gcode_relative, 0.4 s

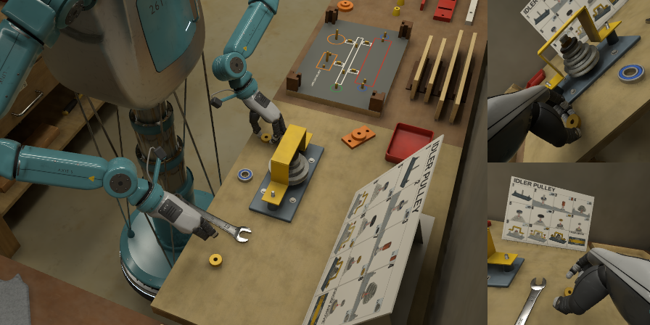R 348 -337 953, 20 43 -88, 92 -39 2, 27, tips 15 18 125, 15 75 125, 6 44 74. L 340 36 875, 0 0 -100, -100 0 0, 21, tips 15 -29 124, 24 -67 125, 6 -65 125. Base. Camera 730 -896 1899, -30 60 -74, 91 40 -4

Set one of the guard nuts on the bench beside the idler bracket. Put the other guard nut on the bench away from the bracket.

T1 G91 G1 X-1.5 Y1.0 Z3.2 A-1.9 B1.3 C1.6 S26.5
T2 G91 G1 X0.0 Y0.0 Z0.0 A0.0 B0.0 C0.0 S6.3
